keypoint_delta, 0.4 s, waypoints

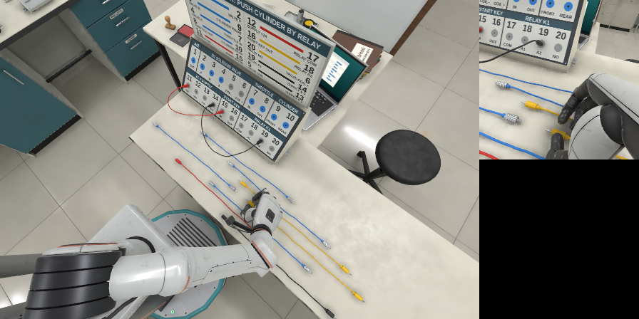R 3 875 146, -38 89 27, 66 6 75, 7, tips 24 46 154, 25 88 157, 9 62 105, -14 57 93, -30 56 84. Base. Camera 892, -4 93 36, 100 5 0

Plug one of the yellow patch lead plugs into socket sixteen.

R500506500502500503496499496t500500500i500500500m500501500r500501499l500500500 B500500500
